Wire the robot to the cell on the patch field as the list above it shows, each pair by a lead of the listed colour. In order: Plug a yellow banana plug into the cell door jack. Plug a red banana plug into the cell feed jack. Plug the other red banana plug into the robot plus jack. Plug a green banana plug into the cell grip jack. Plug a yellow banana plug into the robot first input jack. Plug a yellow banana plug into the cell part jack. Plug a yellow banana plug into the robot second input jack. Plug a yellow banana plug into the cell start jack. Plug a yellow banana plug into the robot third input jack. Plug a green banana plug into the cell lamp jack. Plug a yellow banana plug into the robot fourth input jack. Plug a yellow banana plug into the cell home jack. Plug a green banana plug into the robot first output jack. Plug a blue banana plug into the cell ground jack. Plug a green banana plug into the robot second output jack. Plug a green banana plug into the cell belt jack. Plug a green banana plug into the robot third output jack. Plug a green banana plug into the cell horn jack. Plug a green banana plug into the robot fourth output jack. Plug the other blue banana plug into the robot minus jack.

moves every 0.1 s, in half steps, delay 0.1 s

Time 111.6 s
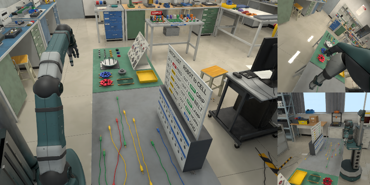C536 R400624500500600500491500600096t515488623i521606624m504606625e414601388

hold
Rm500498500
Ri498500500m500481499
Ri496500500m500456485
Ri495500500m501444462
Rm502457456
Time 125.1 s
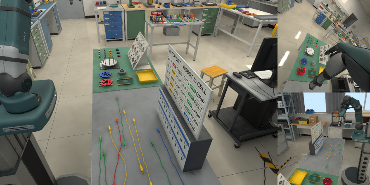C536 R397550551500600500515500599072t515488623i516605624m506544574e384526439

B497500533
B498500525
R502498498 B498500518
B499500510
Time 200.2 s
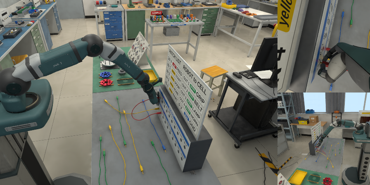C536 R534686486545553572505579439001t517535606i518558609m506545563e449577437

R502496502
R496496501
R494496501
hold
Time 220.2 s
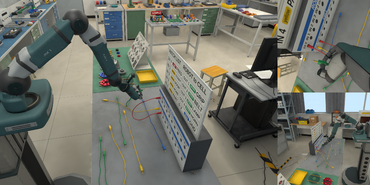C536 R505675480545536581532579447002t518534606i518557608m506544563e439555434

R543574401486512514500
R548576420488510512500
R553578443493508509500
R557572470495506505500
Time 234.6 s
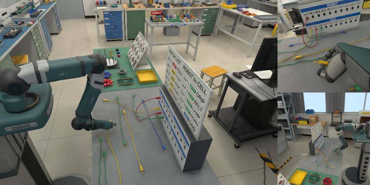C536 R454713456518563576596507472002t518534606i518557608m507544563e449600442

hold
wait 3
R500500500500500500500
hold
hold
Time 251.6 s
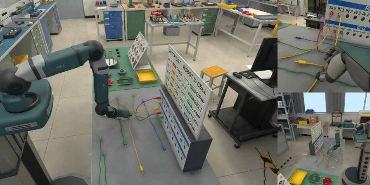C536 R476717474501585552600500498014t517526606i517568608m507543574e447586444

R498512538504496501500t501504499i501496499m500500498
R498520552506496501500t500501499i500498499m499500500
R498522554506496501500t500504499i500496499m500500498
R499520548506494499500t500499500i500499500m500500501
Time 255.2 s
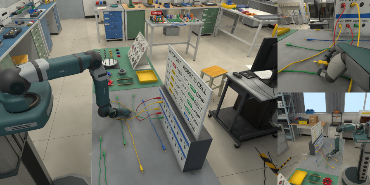C536 R475726494502574568600500497002t518534606i519557608m507545563e441602453

R500504500
R500498500
R500484500504504503500
R502466500509508505500t501510495i502490494
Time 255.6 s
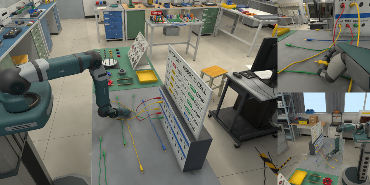C536 R475725494502573568600501496002t518534606i519557609m507545563e441601453

R500450498513510506500t500506497i501493496
R498444498515512506500t500505498i501494497
R498452500515510506500
R500464502511508506500
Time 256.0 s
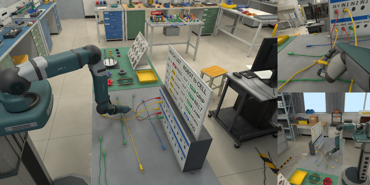C536 R475715493504566575599506489002t518534606i518557609m507545563e441593453

R502480502
hold
hold
hold
R499472496513510510500
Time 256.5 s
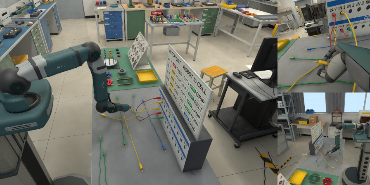C536 R475712494505564576599508488002t518534606i518557609m507545563e441591452

R497444492524520518500
R496424487533528525500
R494420489538530530500t501507497i502493496
R495414491540532530500t501508496i502492495
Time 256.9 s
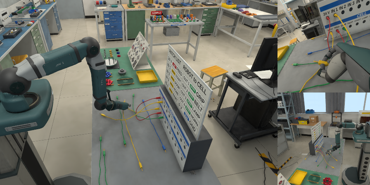C536 R475701492509551585594524476002t518534606i518557609m507545563e440580451

R497408492540532530500t501509496i502491495
R499394494540530528500t501510495i501490494
R499382496541528526500t501511495i501489494
R500374500537524522500t501511494i501488493
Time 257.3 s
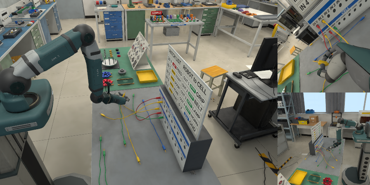C536 R475679491521528594580550467002t518534606i519557608m507545563e435562447

R502368502534520519500
R503362507529516512500
R503354507525512508500
R501356506523510505500
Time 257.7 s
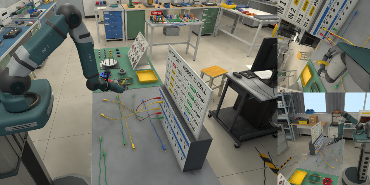C536 R476651491531510595569566471002t518534606i520557609m507545563e422540438

R499360504523508505500t501510495i501490494
R499362506523508505500t501506497i500493496
R501362508521506505500t501505498i500494497
R501364504521508507500
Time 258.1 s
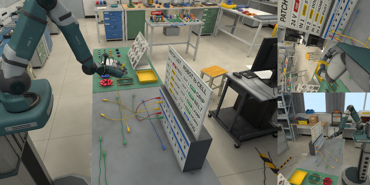C536 R476622492537496593564574478002t518534606i518557609m507545563e405524424

R503372492521510511500
R498400459517516523500
R491436426511524534500
R483482407504528543500t501506497
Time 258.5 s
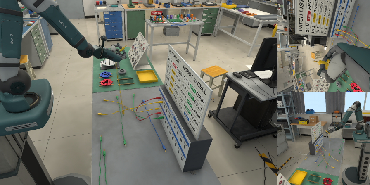C536 R476599487546489588553583482002t518534607i518557609m507545563e387516407

R483520409499528546500t501507497i502492496
R485546421497528546500t501509496i502491495
R488556433496526542500t501510495i502490494
R491556436496526538500t501511495i501489494
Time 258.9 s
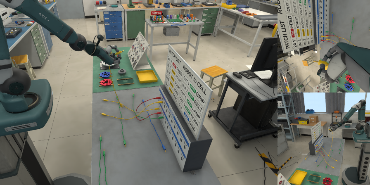C536 R473603470563506577521595476002t518534607i519557609m507545563e379515399

R498550433495528534500t502512494i502488493
R513542425496528526500
R529534415498530516500
R538526405499530508500
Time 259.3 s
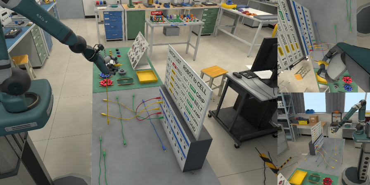C536 R474613455574522564496596472002t518534607i518557609m507545563e379515399

R541522397499530504500
R542518393500530500500
R544520393498528500500
R548528396496526497500
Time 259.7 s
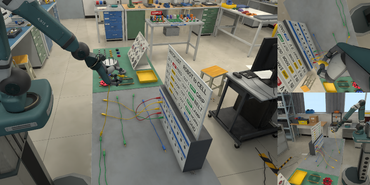C536 R482618435585524548488596474002t518534607i518557609m507545563e383515400

R551540398495520495500
R546568406486510488500
R539594415478498483500
R534608418471490480500
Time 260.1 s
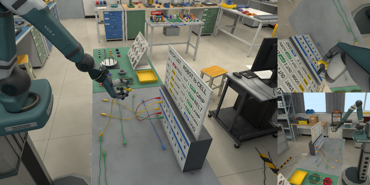C536 R491628417590522537490595469002t519534607i518556609m507545563e401518401

R533612424466486481500
R528616446464482485500
R524620475467478489500
R520618517472474496500
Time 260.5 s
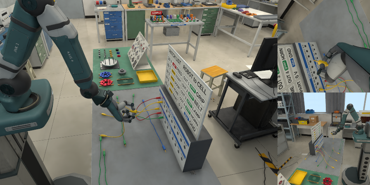C536 R497651405588521543505586449002t519534607i519556609m507545563e431534400

R518612553479470503500
R515602577484470510500
R514596587486470512500
R517592591486468512500
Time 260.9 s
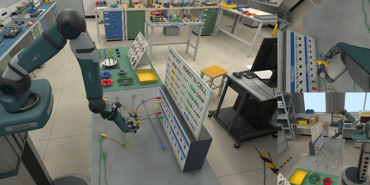C536 R501674417577530556514578440002t519534607i518556609m507545563e446551407

R521592594488468510500
R523590592488470510500
R527588589488472510500
R543576577491478509500
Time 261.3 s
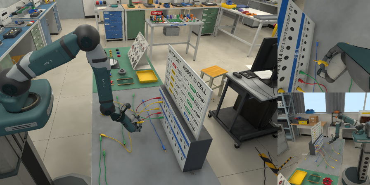C536 R505693436561540568521574436002t519534607i518556609m507545563e452567418

R559564563493486507500
R570548545495492505500
R572534531
R572524521
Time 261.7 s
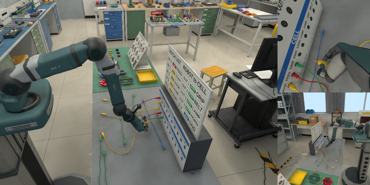C536 R517705448553546571524572435002t519534607i518556609m507545563e455579423

R570518516500502502500
R561514511
R548512505
R528510500
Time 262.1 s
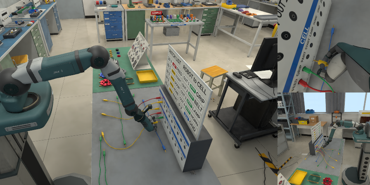C536 R530709451553547571523573435002t519534607i518556609m507545563e457587423

R516506500t500509496i502492495
Rt499506497i501494497
hold
hold
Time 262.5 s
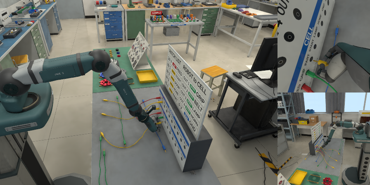C536 R533710452553547571523572435002t518534607i519557609m507545563e457588422

hold
hold
R506502499505504497500
R512506498509508491500t501507497i502493496
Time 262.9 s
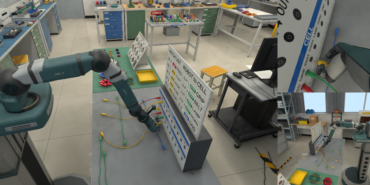C536 R533710451553546571523572435002t518534607i518557609m507545563e457589422

R512508500t501507496i502492495
R510508503
R508506503
R506508501
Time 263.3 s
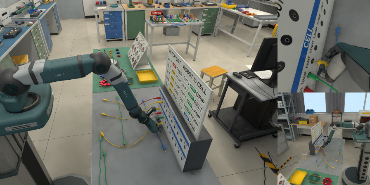C536 R536711452557542570524574437002t518534606i519557609m507545563e458592422

R506506501
R506506501500500502500
R502498500499500510500
R502492500495502519500t501508496
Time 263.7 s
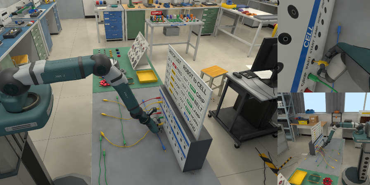C536 R536713452557543570523574437002t518534606i519557609m507545563e458593422

R504486501492500525500t501509495i501490494
R504486501492500527500t501511495i501489493
R504490499492500525500t502512494i502488492
R504492501495500519500t502514493i503487492
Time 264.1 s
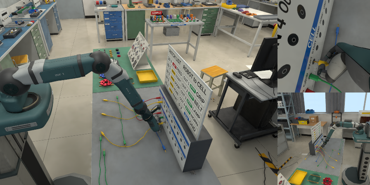C536 R537711452549555568510574433002t517534606i518557609m507545563e457590422

R502496500496500512500t502512494
Rt502514493
Rt502513493
Rt502508496i502491495
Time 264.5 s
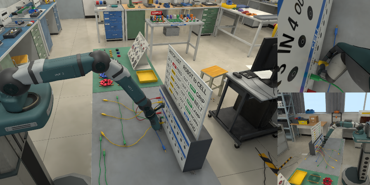C536 R537710452545560566505573432002t517534607i518557609m507545563e457589422

Ri502492495
R506496503500502502500i502491495
R511494506
R515494506500502502500t502509495i502490494
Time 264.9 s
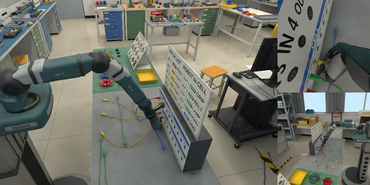C536 R537710452545560566504573432002t517534606i519557609m507545563e457590422

R515496506500502502500t502511494i502489493
R515496506t502513494i502487492
R517494507t502514493i500486491
R518496505t503516492i501484490
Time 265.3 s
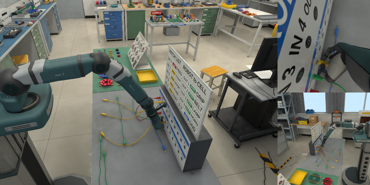C536 R539710453545561566502573432002t517534606i519557609m507545563e458591423

R518498503t504517491i504482488
R518498503
R514500502
R512500504
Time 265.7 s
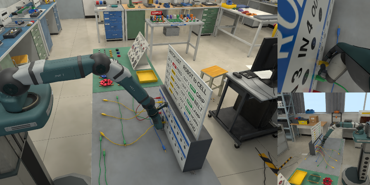C536 R541710453545561566502573431001t516534606i518557609m507545563e458593422

hold
R513498506
R512498504
R506498503
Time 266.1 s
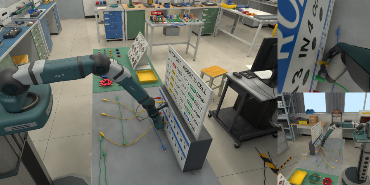C536 R541710453545561566502573431001t516535606i518557609m507545563e458593422

R500500500
hold
R500500500
hold
